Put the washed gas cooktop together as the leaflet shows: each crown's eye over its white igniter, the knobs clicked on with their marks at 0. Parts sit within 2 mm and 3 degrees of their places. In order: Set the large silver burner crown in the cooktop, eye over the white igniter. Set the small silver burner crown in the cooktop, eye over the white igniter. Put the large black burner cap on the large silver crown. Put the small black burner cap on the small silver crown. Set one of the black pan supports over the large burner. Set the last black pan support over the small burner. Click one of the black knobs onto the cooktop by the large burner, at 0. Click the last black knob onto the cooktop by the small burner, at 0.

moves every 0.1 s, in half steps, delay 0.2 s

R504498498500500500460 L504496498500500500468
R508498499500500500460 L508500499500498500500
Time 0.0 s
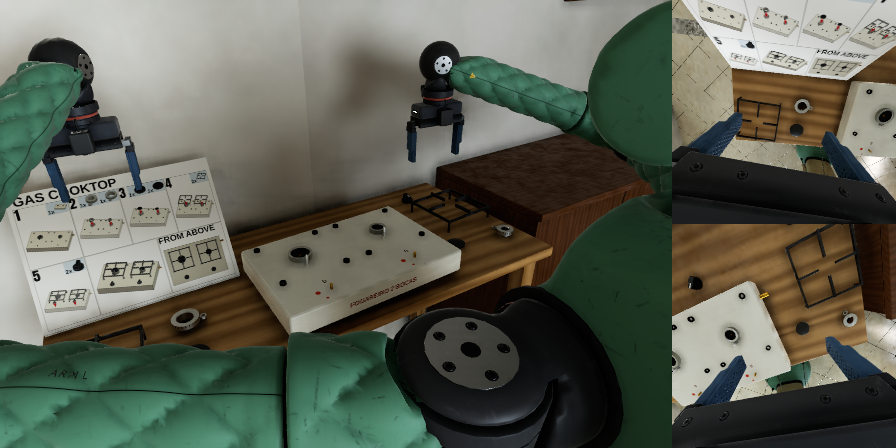C528 R558593498500600500594500534110e675583486 L393578426501600501593499536110e393575311

R514500501500500500460e510490497 L513508500500494500500
R530506503500500500475e532472491 L524520501500488500500
R550510507e555460483 L537536500500480500500
R570516509502498501500e575452473 L552554501500468500500
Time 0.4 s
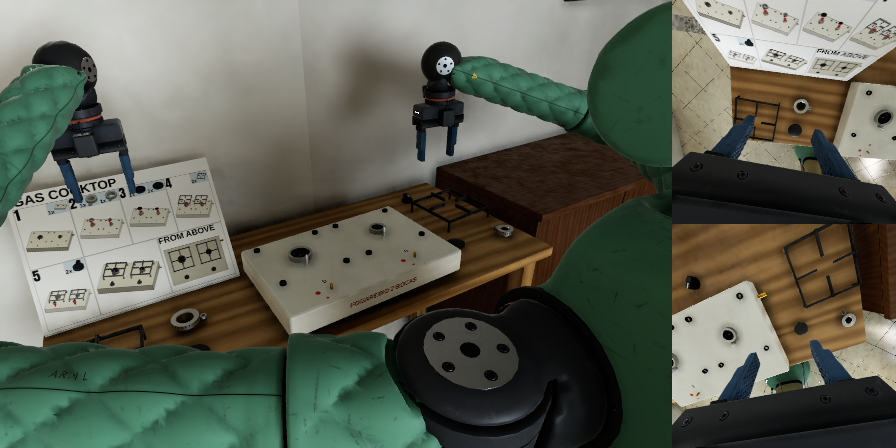C528 R559594498501600500594499535068e677582485 L394579426501600501592499539078e393576311

R583524512e581466468 L558570503500458500500
R592534513499498502500e579500467 L556582504500450500500
R592538513499496502500e578518465 L551584505500446500500
R595548513 L545592503500442500500
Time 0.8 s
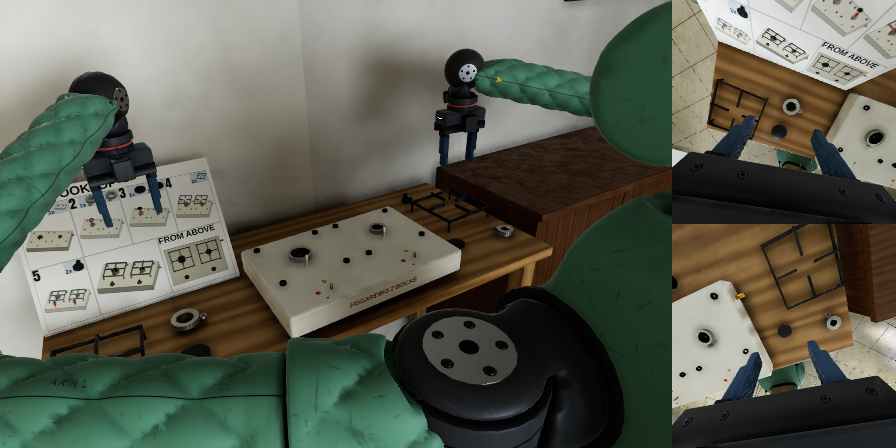C528 R574599501500600501593499536063e693573479 L405593427500600501579499561078e392579308

R590550512500496500500 L539588501500442500500
R586554511 L533590499501444498500
R583562512500498500500 L526594499501444498500
R576570511500498500500 L518590499500448500500e500516503
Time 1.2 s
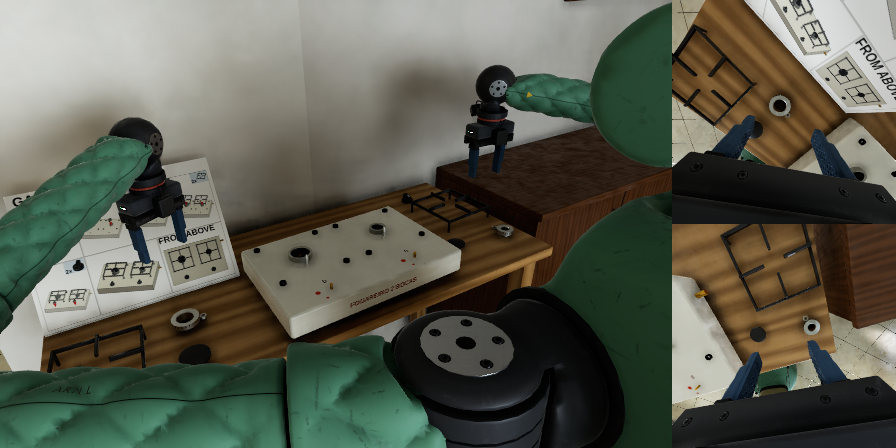C528 R594609504500600500592500538063e711577470 L413612428500600500547500588078e392583306

R566578512500496500500 L517582500500456500500
R553578509 L514570498502468501500
R538572506500498500500 L510558497500476500500
R525560503 L505540496500484500500
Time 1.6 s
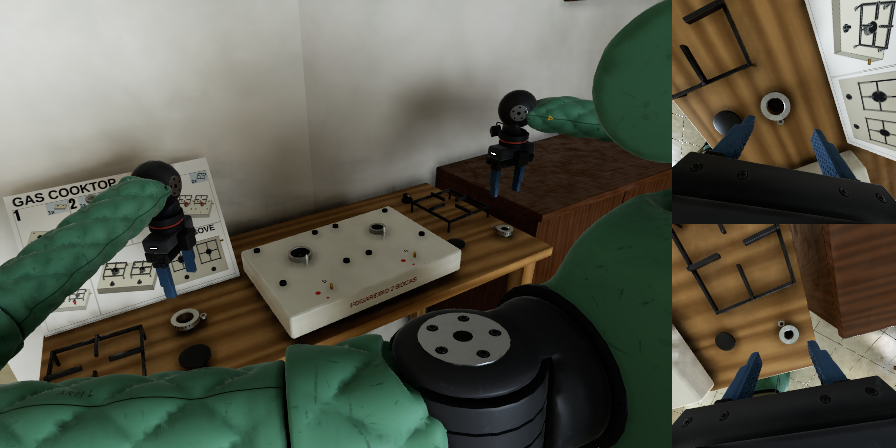C528 R609625506500600500591500540063e725583461 L417632428500600500513500599078e393587304

R514548501 L504526498500490500500
R506534499 L503510500
R503522500
R501512498 L501498498
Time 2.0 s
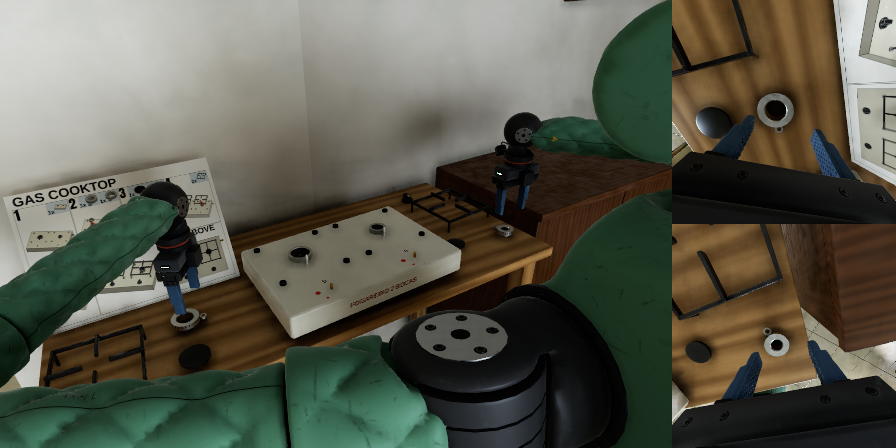C528 R613638507500600500591500541063e729588457 L418640428500600500502500600078e393589304

R501504498
L501496498
hold
hold
hold
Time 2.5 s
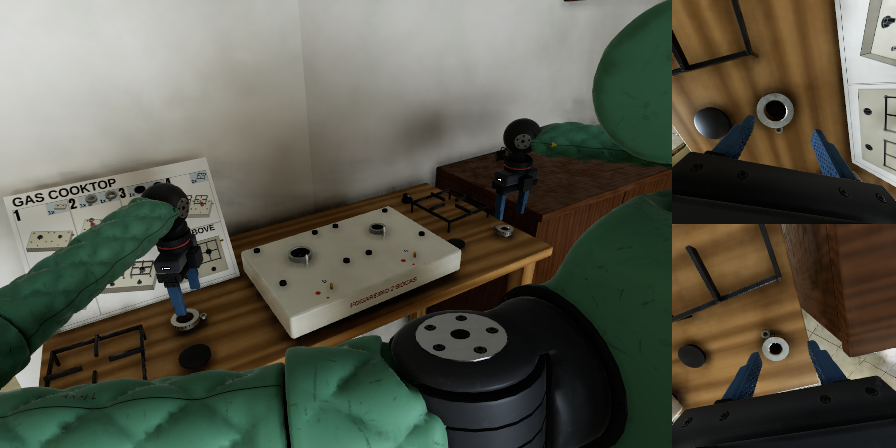C528 R613640507500600500591500541063e730590457 L418640428500600500502500600078e393589304

hold
R502494497 L502494497
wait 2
R503498500
L503496500
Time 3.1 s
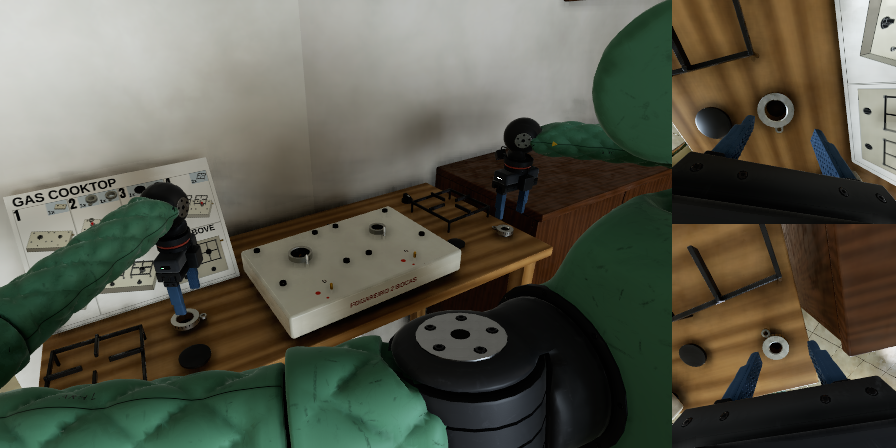C528 R613640507500600500591500541063e730589457 L418640427499600500502500600078e393589303

L501496498
R501498498 L499500492
L495504486502498501500
L493510482
L492516484
L496526489
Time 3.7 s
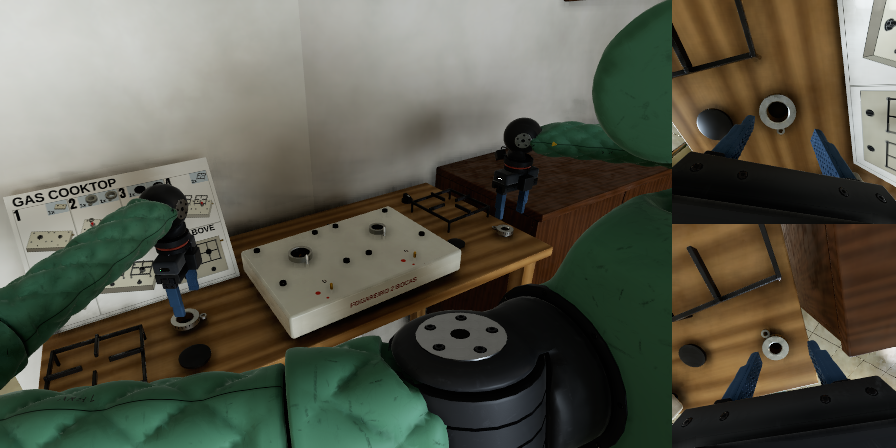C528 R613640507500600500591500541063e730589457 L418641426499600501502499600078e393589302

L498532493
L501530496
L502522497
L503514500
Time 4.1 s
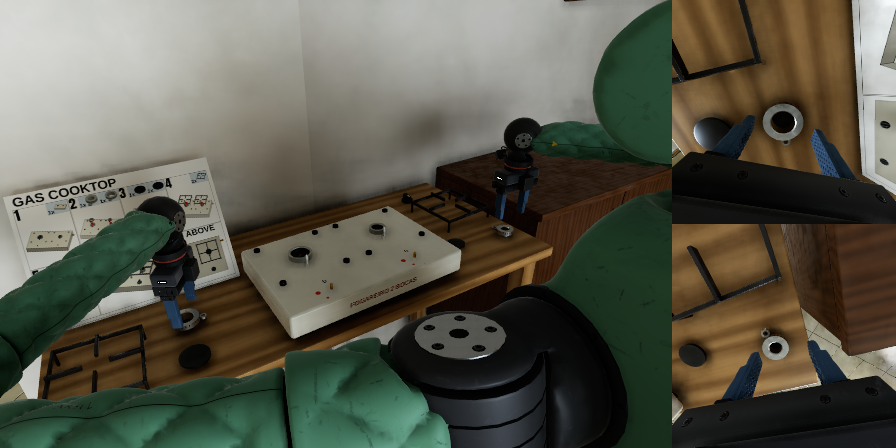C528 R613640507500600500591500541063e730589457 L416647424499600501501499600078e393590299

L501506498
L501500498
hold
hold
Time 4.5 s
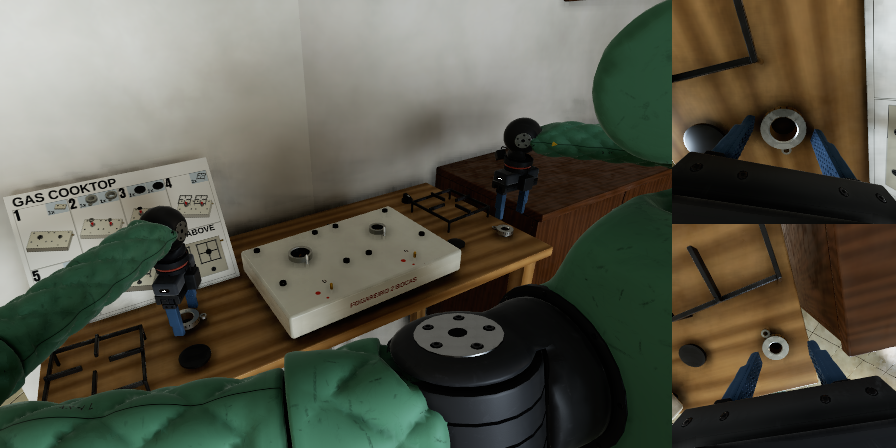C528 R613640507500600500591500541063e730589457 L416651424499600501501499600078e393591299

L503496500500500500460
L503496500500500500460
L501496498500500500460
L501496498500500500460
L501494498500500500490
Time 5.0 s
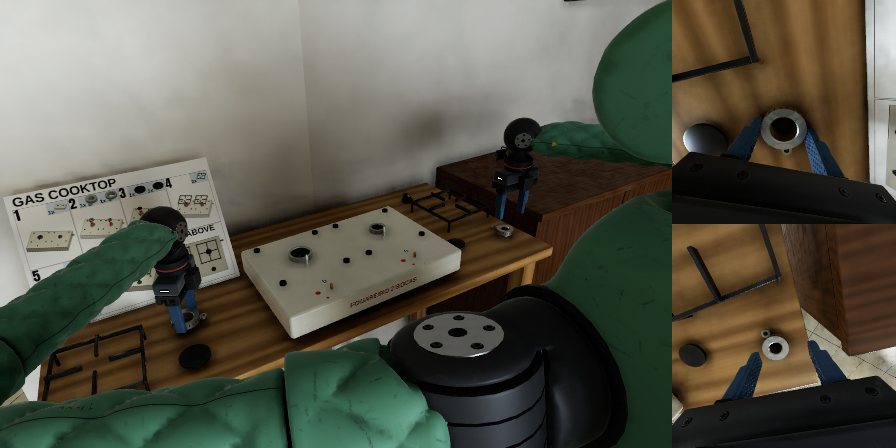C528 R613640507500600500591500541063e730589457 L416651424499600501501499600056e393591299

L501486498500500500490
L503474500500502500490
L507452500500508500500
L515434506500518500500
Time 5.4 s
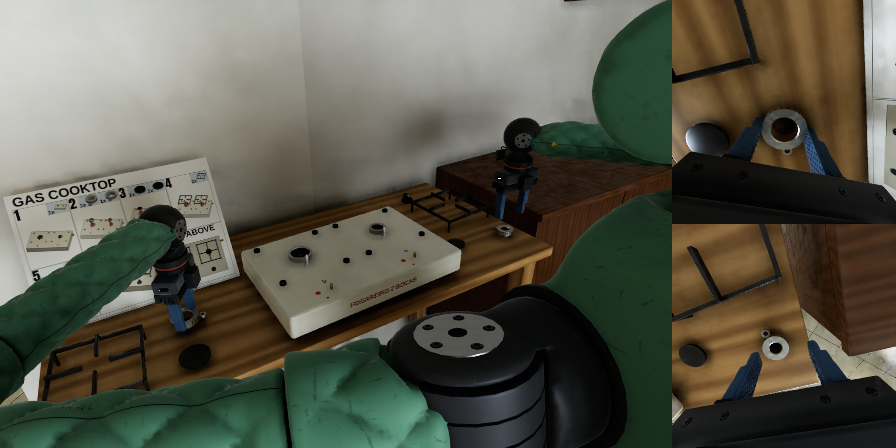C528 R613640507500600500591500541063e730589457 L416649424499600501501499600056e393590299

L533422517500530500500e496486539
Re492496507 L549422528500538500500
L566426539500546500500
L574442542500548500500
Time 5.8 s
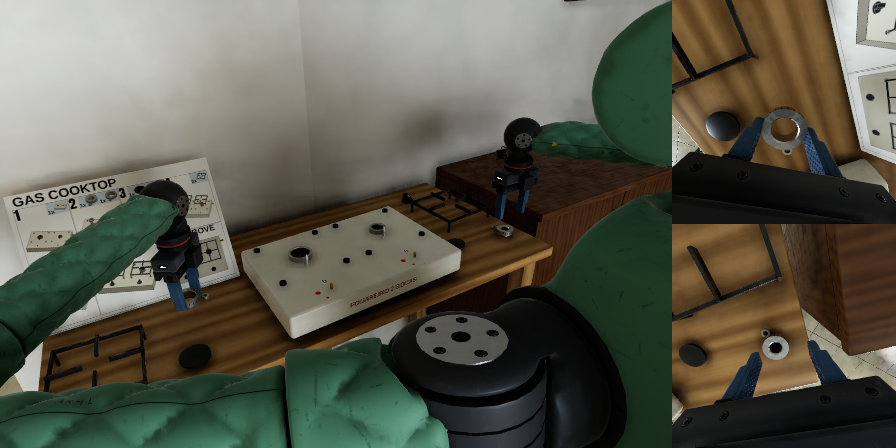C528 R613640507500600500591500541063e730590457 L421636426500600501518499598056e393588302

L580456547500552500500
L580466549500552500500
L585474550500554500500
L583478546500552500500
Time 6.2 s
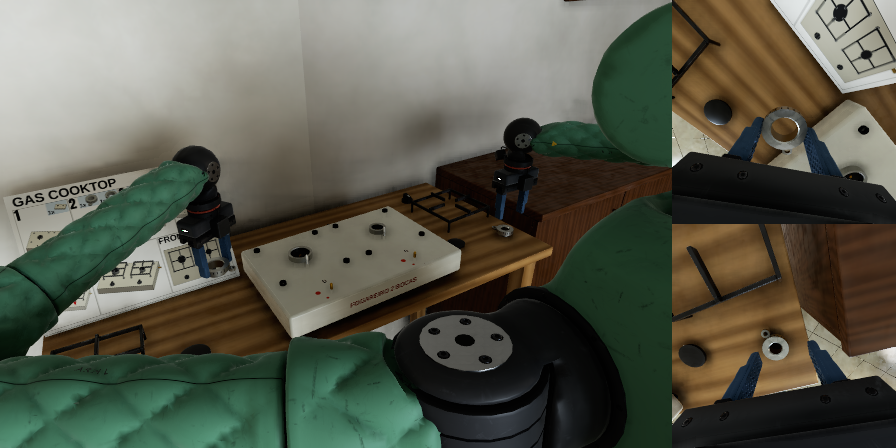C528 R613640507500600500591500541063e730589457 L436625436500600501552499585056e392587316

L584482547500552500500e515500598
L586488549500552500500e517500597
L585494553501552498500e524504602
L582498553501546498500e524506595
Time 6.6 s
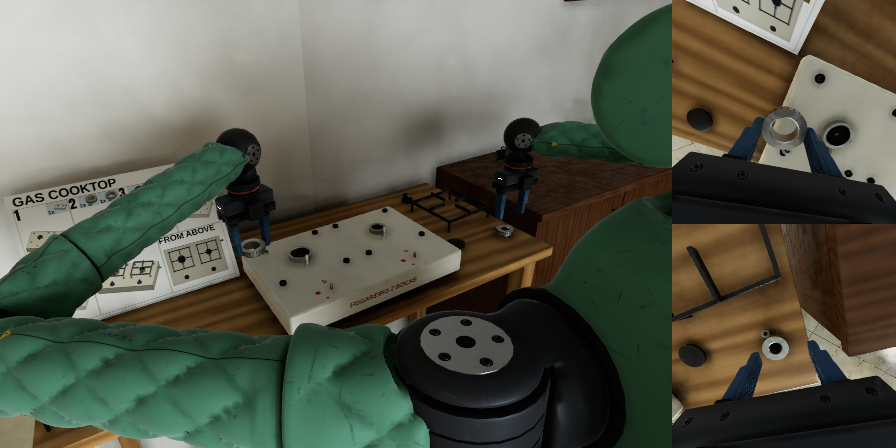C528 R613640507500600500591500541063e730589457 L454621447500600501581500559056e394587335

L576504546500540500500
L567508537500532500500
L553512529501524498500
L539516521503518500500
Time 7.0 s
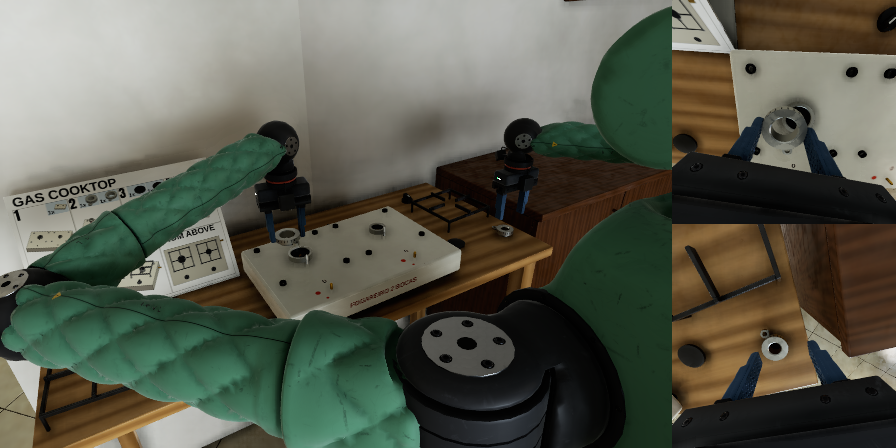C528 R613640507500600500591500541063e730589457 L471622457500600500596500529056e399588354

L520516513502512501500
L506514505500506500500
hold
L500500497
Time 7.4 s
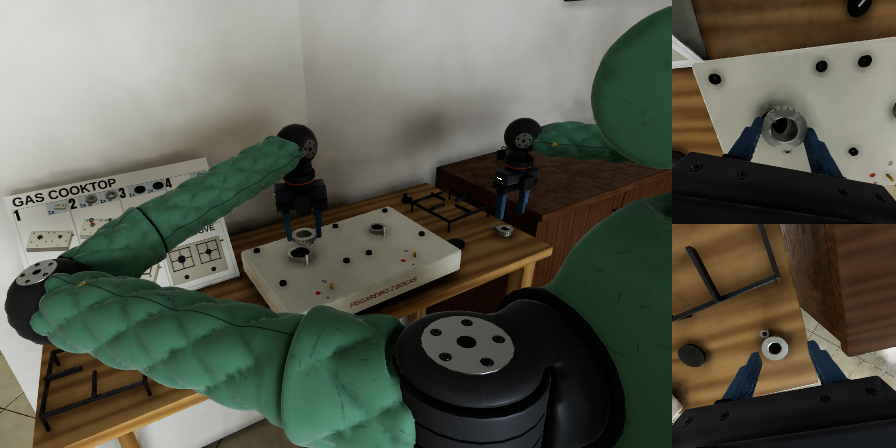C528 R614640507500600500591500541063e730589457 L478626462500600501598500518056e403590363

hold
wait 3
L498498496
hold
hold
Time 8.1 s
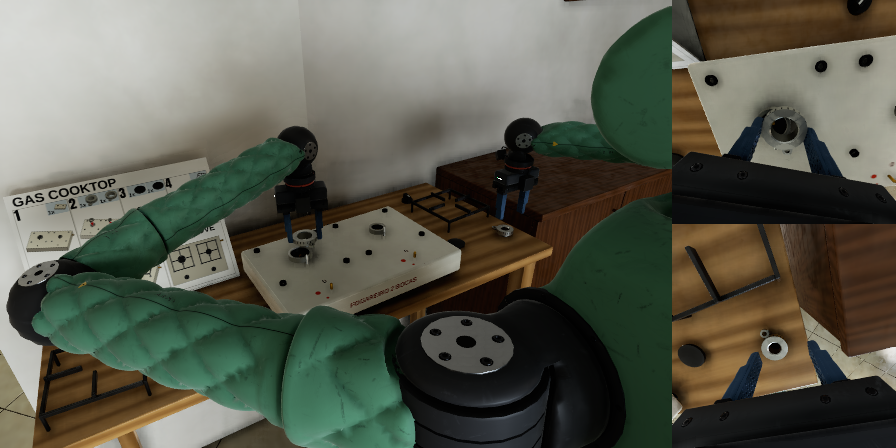C528 R614640507500600500591500541063e730589457 L479626462501600500598499517056e403590363

L498498496
L492498487
L485500477
L485500477
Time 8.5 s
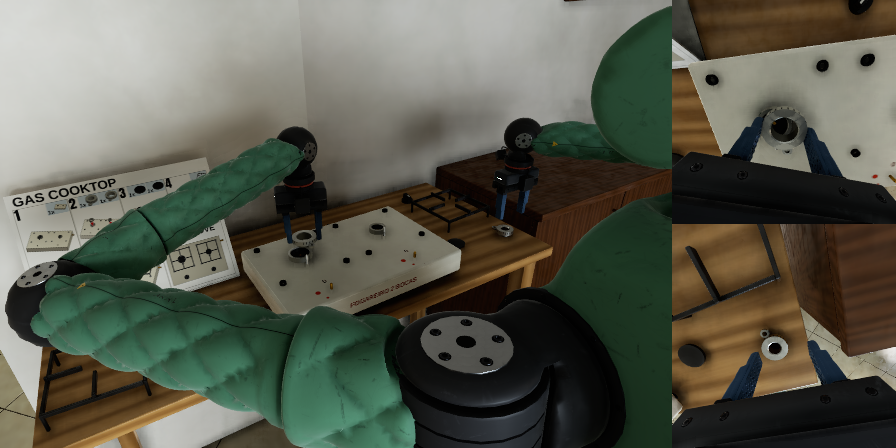C528 R614640507500600500591500541063e730589457 L478627462501600500598499517056e402590362

L489500484
L496498492
hold
hold
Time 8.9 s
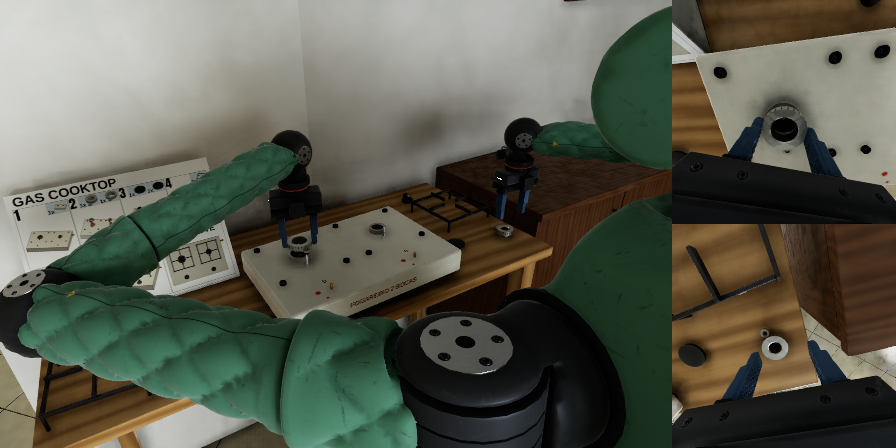C528 R614640507500600500591500541063e730589457 L476627458501600501598499517056e401591358

L500496497
hold
L500498497
L498502499
L498506499500498500500
L500508497
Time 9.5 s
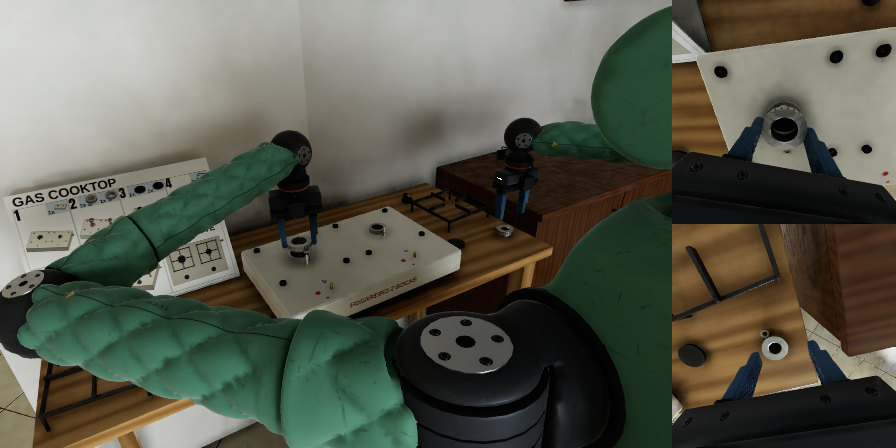C528 R614640507500600500591500541063e730589457 L476627458501600501598499517056e401591358

L498508496
L498508496
L500508497
L500508497
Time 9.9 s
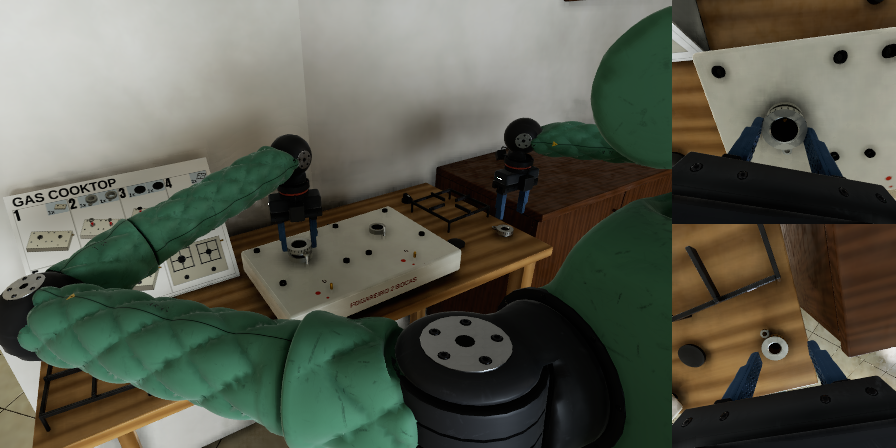C528 R614640507500600500591500541063e730589457 L475629458501600500598499518056e401592357

L500508497
L500506497
L500504497
hold
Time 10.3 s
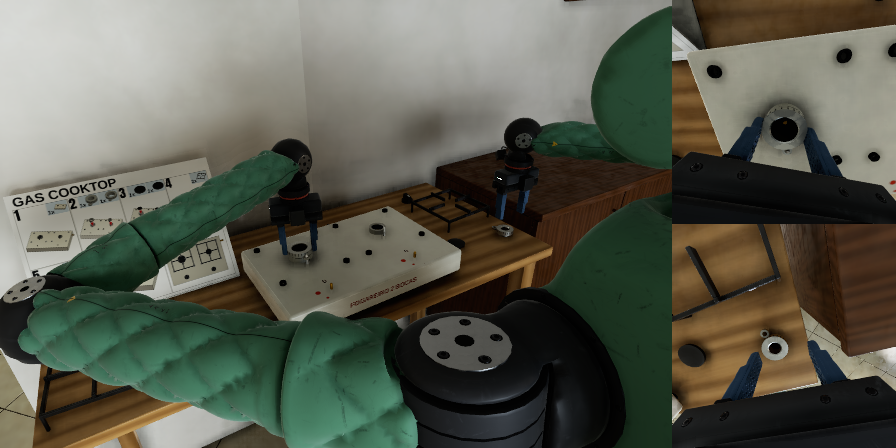C528 R614640507500600500591500541063e730589457 L475632458501600500598499518056e401593357

hold
R496500492501498498500 L498498499500500500518
R491504486
R486510482500498500500 L500498497
R486518482
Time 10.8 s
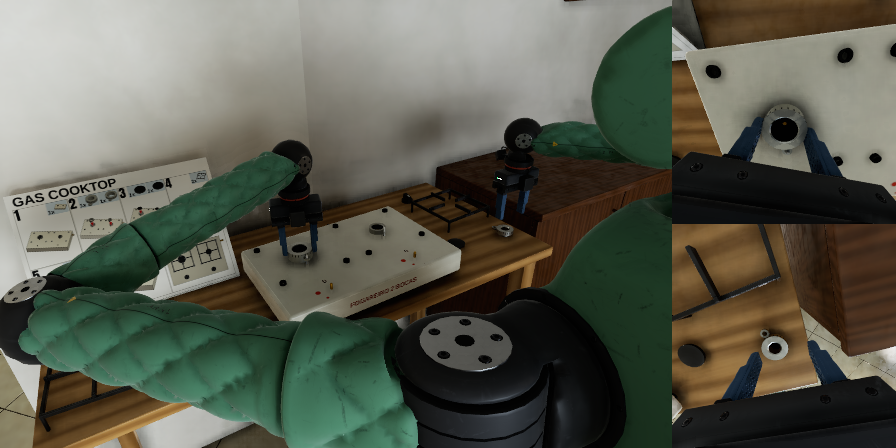C528 R613640507500600500591500541063e730589457 L475632458500600500598500518057e401593357

R491526486500498500500
R494532491500498500500
R498530496
R498522499
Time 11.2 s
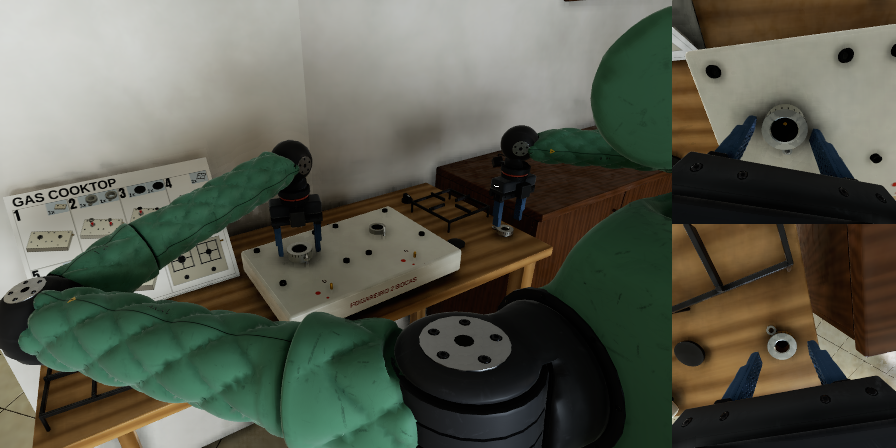C528 R611644504500600500591500543063e729591458 L475632458500600500598499518074e401593357

R498512499
hold
R500500497
R500498497
